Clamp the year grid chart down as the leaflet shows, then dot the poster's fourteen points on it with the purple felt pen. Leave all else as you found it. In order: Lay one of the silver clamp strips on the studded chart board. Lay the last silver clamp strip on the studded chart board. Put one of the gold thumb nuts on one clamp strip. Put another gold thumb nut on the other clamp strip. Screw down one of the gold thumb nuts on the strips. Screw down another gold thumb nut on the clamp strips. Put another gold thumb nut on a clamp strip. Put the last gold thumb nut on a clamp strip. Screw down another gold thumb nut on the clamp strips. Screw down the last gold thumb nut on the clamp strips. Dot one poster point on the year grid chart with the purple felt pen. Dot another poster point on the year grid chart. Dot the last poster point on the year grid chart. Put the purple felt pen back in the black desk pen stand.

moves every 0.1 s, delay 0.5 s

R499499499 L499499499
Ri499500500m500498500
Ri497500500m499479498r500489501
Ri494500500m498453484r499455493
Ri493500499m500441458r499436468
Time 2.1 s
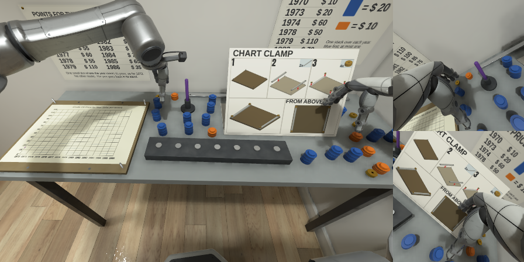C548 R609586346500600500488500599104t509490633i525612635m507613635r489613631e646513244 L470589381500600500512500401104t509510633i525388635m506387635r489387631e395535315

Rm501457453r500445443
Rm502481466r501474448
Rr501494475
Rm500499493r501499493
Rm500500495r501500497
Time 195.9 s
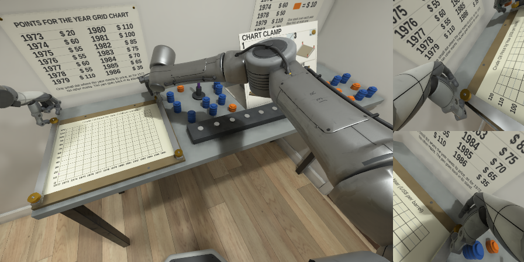C548 R452616406500600499440500580023t515522623i517575623m507547580r489544571e542547340 L357616372500600500483500401019t516474622i518425623m507453580r489456572e353534265

R505499517i499495499 L520499511t500502500i501507498
R491498521t500499500i500495499 L512498523i501508498
R482499511i500499500 L498500520
R483499497 L487501509i500500501
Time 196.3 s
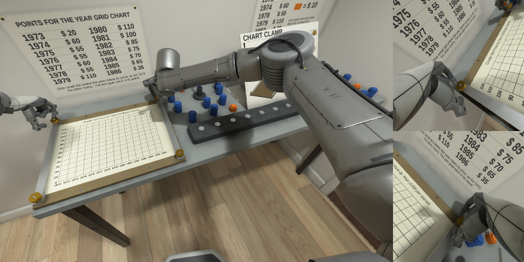C548 R458616402500600500440500580017t516529622i518579624m507547580r489544571e551544341 L359616365500600500484500401018t516471622i516420624m507453580r489456572e351531258

R483499490i500501500 L479501505t502492500
R482500488t501505499 L478501505t502488500i500498501
R494500489t502508499 L490502497t502487499i500499500
R509499490t502511498e513495502 L502500487t502489499
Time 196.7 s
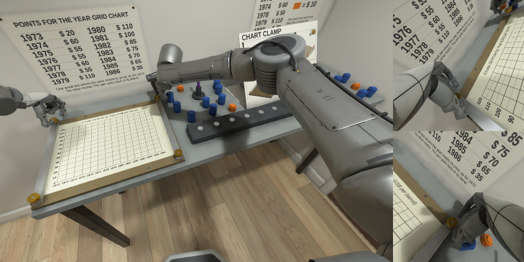C548 R457616410500600499440501580018t516526623i517574623m507547580r489544571e546546341 L364616371500600499483499401023t515479622i518426623m507453580r489456572e352532263

R516498495t502510498e513497502 L508497486t501498500
R514498501e506500501 L508497493t500503500
L505500498t499504500
hold
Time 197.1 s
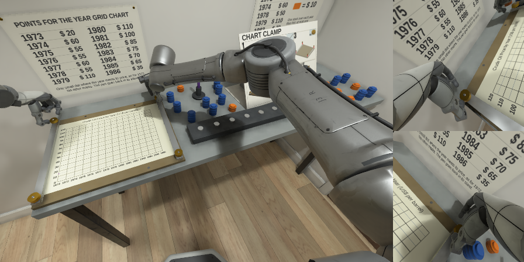C548 R451616406500600499440501580025t515520623i517575624m507547580r489544571e542547340 L358616372500600500484500401020t515475623i518425624m507453580r489456572e353533266

Rt500501500
Rt500500501i500498500 Lt500498500i500502500
Rt500499501i501495500 Lt501495500i501505500
Rt500499501
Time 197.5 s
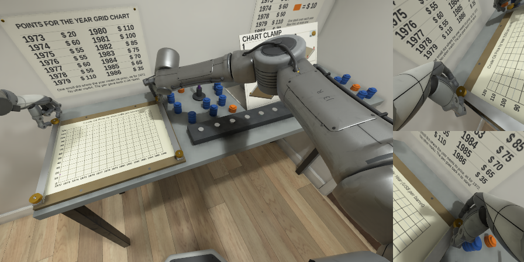C548 R456617406500600500440500580015t516529621i517575624m507547580r489544571e547546341 L360617369500600500483500401016t516471622i517425624m507453580r489456572e352533262

Ri501495500 Lt501495500i501505500
Rt500499500i500495500 Lt500501500i500505500
Ri500495500 Li500505500
Rt500505499i500496498 Lt500499500i499501500
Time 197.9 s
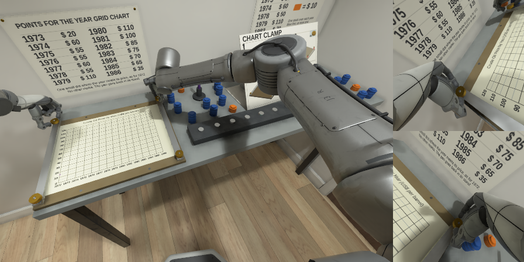C548 R456618406500600500440500580016t516529622i517574624m507547580r489544571e547546341 L360618368500600500483500401016t516472622i518426624m507453580r489456572e352533262

Rt501516496i502487493m500500497r500500498 Lt501489497i501507496m500500498r500500498
Rt502524492i504479488r500500497 Lt501483495i502512494m500500496r500500497
Rt502522492m500500496r500500497 Lt501485495r500500497
R501498499500502500500t502522492m500500497r500500497 L502498499500502500500t501485495i502513494m500500497r500500497
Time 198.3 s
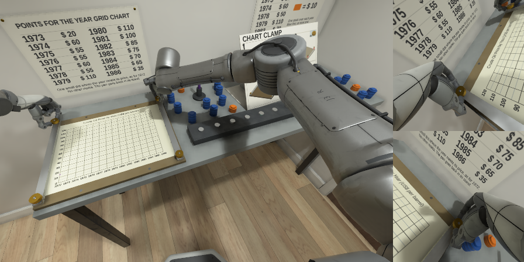C548 R456618406500600500440500580014t516527622i518569624m507547580r489544571e547546341 L360618368500600500483500401011t516470622i518431624m507453580r489456572e352533262

R501498499500510500500t502524491i497480488m500500497r500500497 L502498500500510500500t501483495i503515493m500500497r500500497
R500498498500519500500t503526490i496479487m500500497r500500497 L502498500500519500500t502480493i504518491m500500497r500500497
R500498498501524500500t503526490i497478487m500500497r500500497 L502498500500524500500t502477492i504520489m500500497r500500497
R502498499501525500500t504526490m500500497r500501497e483502497 L503498499500526500500t502476490i504523487m500500497r500499497
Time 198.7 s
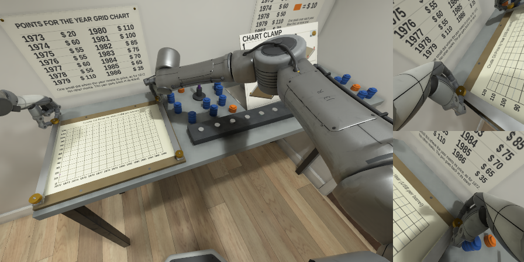C548 R457618406500600500440500580009t516531622i523566623m507547577r489544569e547546341 L360618368500600500483500401008t517468622i518433623m507453577r489456569e352533262

R504498500500526500500t504526490i503479488m500500497r500501497 L506498498500526500500t502478490i503526484m500500497r500499497
R506497500500526500500t503525490m500500497r500501497 L508497497499526500500t501481492m500500497r500499497e507517519
R506497500500526499500t503525490m500501497r500501498 L508497496499526500500t501479492i505525486m500500497r500499497e509513522
R507497499501524499500t504525490 L509497495499525499500t502478491m500499498
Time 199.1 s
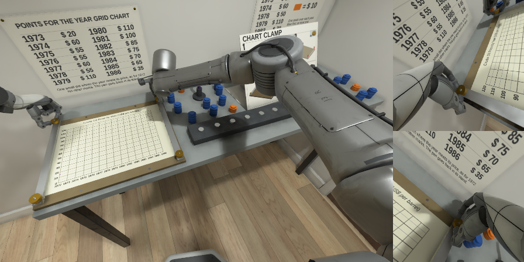C548 R456618405500600499456501590009t516531621i521565622m507547573r489544565e546546340 L359618369500600500466500406005t517465621i520433623m507453574r489456566e352534263

R507497498501516499500t504525490r500502499 L509497493499516499500t502479490i505524486m500499498r500499499
Rt504525490 Lt502479490i505523486r500499499
Rt504525490i504481489 Lt502480490i505522486
Rt504525490 Lt502479490i505523486
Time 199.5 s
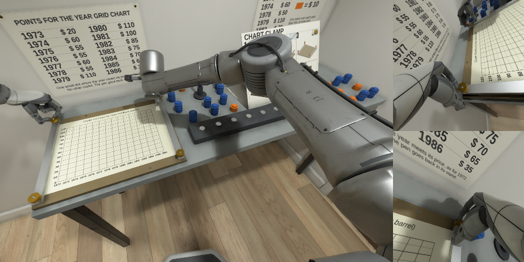C548 R456617404499600499491501600007t517532621i520563621m507547570r489545561e540545339 L359617369500600500434500424000t518459620i519437622m507453570r489455562e355539267

Rt503519493i503485492 Lt502480489i505523485
Rt501506498i501495498 Lt500489494i503514491m500500502r500501503
Rt500499500i501500500 Lt498506500i500497498m500501508r500501506
Ri499500500 Lt497519502i498484501m500501507r500503510
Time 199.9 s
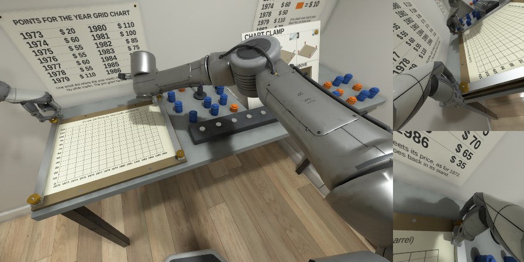C548 R457617404500600500508500600007t517532621i520563621m507548568r489547560e535546337 L359617369501600500422501437000t519454620i520442622m507452568r489454560e357542272

Rt500499500i499500500 Lt497520502i498483501m500501510r500502508
Lt497519501i498485500
Rt500497500i499500499 Lt499509500i499492500r500500502
Rt499495500i498503498m500499503r500498503 Lt500501500i500499500
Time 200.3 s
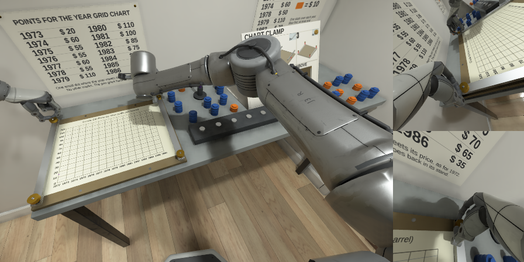C548 R457617404501600500509500600008t517532621i521564622m507548568r489547560e535545337 L359617369501600500422501437000t519454620i520442622m507452568r489454561e357542272

Rt499495501i498506499m500499507r500497507 Li500503500
Ri497507500m500498508r500497507 Lt500497500i500503500
Rt500500501i499504502m500500507r500499506
Rm500500505r500500505 L502498499
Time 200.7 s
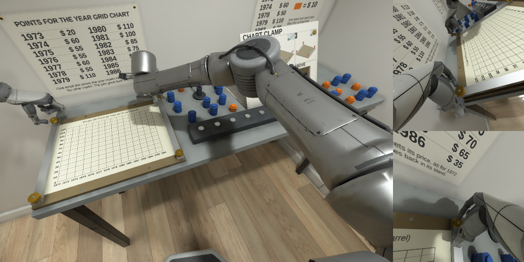C548 R457616405501600500509500600012t516530621i519569623m507548568r489547560e533546338 L360616368501600500422500438021t515475622i517423623m507453579r489457570e355542273

R501499499500499501500
R501499500500493501500m500500502r500500502 L501499499500494501500
R501499500500487500500 L501498499500487501500
R502498499500484500500e511498502 L502497498500484500500
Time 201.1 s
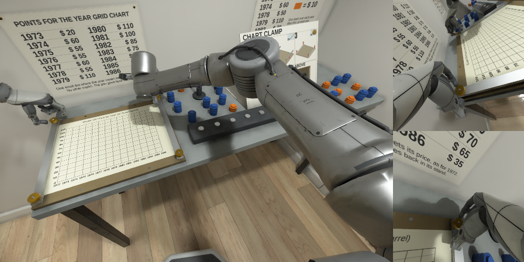C548 R457617405501600500509500600019t516525622i517575622m507546575r489544567e533546338 L360617368501600500422500438019t516474622i517425623m507453580r489456571e356543273

R501498498500484500500 L502498498501483500500
R501498499500484501500 L501498499501483500500
R501499499500483501500 L502499499500484500500
R502499499500483501500 L502499499500484501500
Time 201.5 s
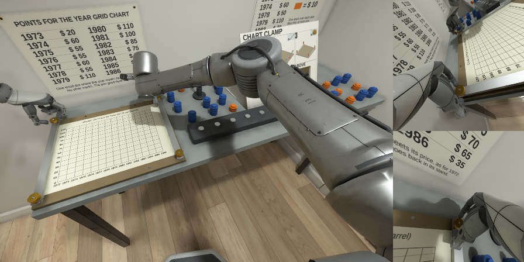C548 R457617405500600500503500600019t516526622i517575624m507547579r489544571e534546338 L360617368500600499426499433019t516474622i517425623m507453580r489456571e355542272

R502499499500484501500 L502498498501484501500
R501498499500484500500 L501498498501484500500e500490495
R501498499500484500500 L501498498500483500500
R500499499500484501500 L501498498500483500500
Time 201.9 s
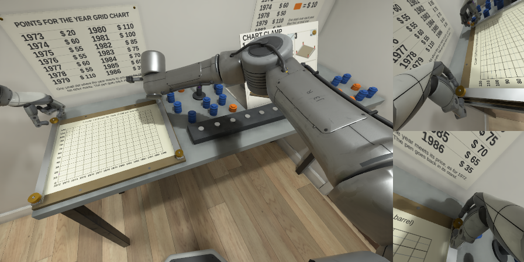C548 R456617405500600500479500598019t516526622i517575624m507547580r489544571e540545340 L360617368500600499444500417019t516474622i517425623m507453580r489456571e353538267

R501499499500485501500e503498500 L502499499501485500500
R502499500500490501500 L502499499501491500500
R503499500 L500500499
hold
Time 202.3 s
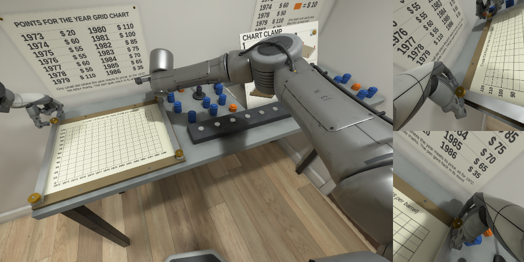C548 R456616405501600500455500590019t516526622i517575624m507547580r489544571e545545340 L360616368500600500466500406019t516474622i517425623m507453580r489456571e352534264

hold
hold
Rt501504500i501496500 Lt500497500i500503500
Rt501505500i501495500 Lt501495500i501504500
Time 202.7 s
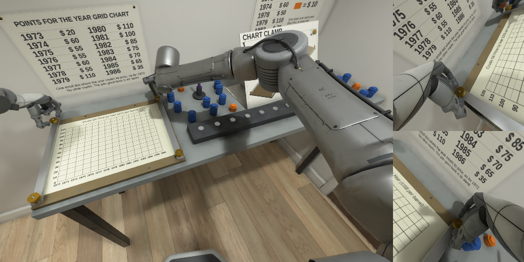C548 R456616405500600500440500580019t516526622i517575624m507547580r489544571e547544341 L360616368500600500483500402019t516474622i517425623m507453580r489456571e352531262

Rt501505500i501495500 Li501504500
Rt501505500i500495500 Lt501495500i501504500
Rt500501500i500495500 Lt500499500i500504500
Ri500495500 Lt500501500i500504500
Rt501511497i502490496m500500499r500500499 Lt500499500i499500500
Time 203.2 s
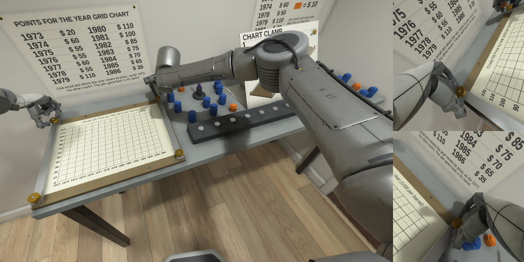C548 R457616405500600500440500580016t516528622i518573624m507547580r489544571e548544341 L360616368500600500483500402017t516473622i517426623m507453580r489456571e352531262

R501499499t502522492i504481489m500500497r500500497 Lt501490497i501507497m500500499r500500499
Rt504530487i506474483m500500496 Lt501484496i502512495m500500496r500500497
Rt503529487i505475484r500500497 Lt501486496i502512495
R501498499500505500500t503529488i505474485m500500497r500500497 L501498499500505500500t501485496i502513495m500500496r500500497
R501498499500515500500t503529488m500500497r500500497 L502498500500515501500t501483494i503515493m500500497r500500497
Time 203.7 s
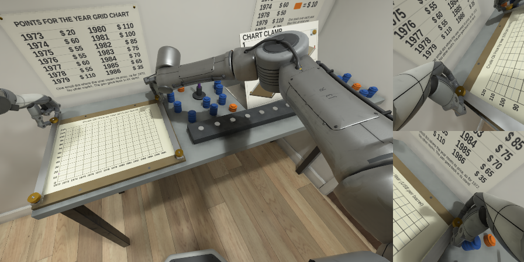C548 R457616406500600500440500580011t516530623i518568625m507547580r489544571e548544341 L360616368500600500483500402012t516470622i518431624m507453580r489456571e352531262

R501498498500522500500t503529488m500500497r500500497 L502498500500522501500t502481493i504518491m500500497r500500497
R501498498500525499500t503529488m500500497r500501497 L502498500500525500500t502478492i504521489m500500497r500500497
R500498498500526499500t503529488m500500497r500501497 L502498500500525500500t502476490i504524487m500500497r500499497e504515517
R500498498500526500500t503529488m500500497r500501497 L503498499499526499500t503474489i503526485m500500497r500499497
